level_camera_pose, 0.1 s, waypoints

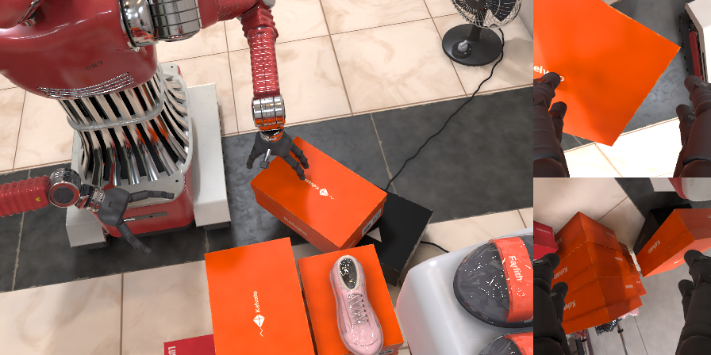R -395 1143 606, 74 67 -8, 37 -31 87, 126, tips 18 -74 147, 18 74 147, -18 74 146, -18 -74 147. L -86 1166 775, 1 100 2, -95 0 30, 126, tips 18 74 147, 18 -73 147, -18 -74 147, -18 74 147. Camera 1432, -8 84 53, 100 10 0
R401786401574567492537469587126t500500500i500500500m500500500r500500500 L478792444501600502405500530126t500500500i500500500m500500500r500500500

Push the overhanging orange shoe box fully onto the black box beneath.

R401786402574567492537469587126m500501500 L474792441502600503417500556126r500499501
